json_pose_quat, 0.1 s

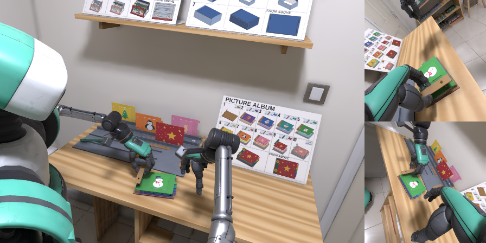R 481 19 168, -1 -2 -100, 6 100 -2, 86, tips 16 -4 124, 24 97 126, 6 97 125, -10 41 66, -21 39 60. L 397 250 58, 4 -2 -100, -83 55 -5, 15, tips 15 -32 124, 24 -62 125, 6 -62 125, -10 -43 56, -22 -42 51. Base. Camera 147 -502 679, 42 78 -45, 89 -44 8
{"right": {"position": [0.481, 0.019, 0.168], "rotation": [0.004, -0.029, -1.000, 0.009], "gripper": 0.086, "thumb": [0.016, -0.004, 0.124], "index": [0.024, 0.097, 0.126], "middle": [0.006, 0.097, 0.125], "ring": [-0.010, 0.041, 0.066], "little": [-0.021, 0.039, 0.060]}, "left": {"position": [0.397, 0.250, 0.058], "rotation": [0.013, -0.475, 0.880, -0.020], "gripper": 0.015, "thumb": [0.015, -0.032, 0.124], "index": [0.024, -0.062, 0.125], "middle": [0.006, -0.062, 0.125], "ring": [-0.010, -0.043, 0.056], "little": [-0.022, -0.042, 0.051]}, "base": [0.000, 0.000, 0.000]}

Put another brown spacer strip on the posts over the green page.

{"right": {"gripper": 0.085, "middle": [0.006, 0.098, 0.125]}, "left": {"position": [0.397, 0.250, 0.055], "rotation": [0.013, -0.474, 0.880, -0.019], "gripper": 0.001, "thumb": [0.017, -0.046, 0.120], "index": [0.023, -0.056, 0.123], "middle": [0.006, -0.054, 0.122]}}
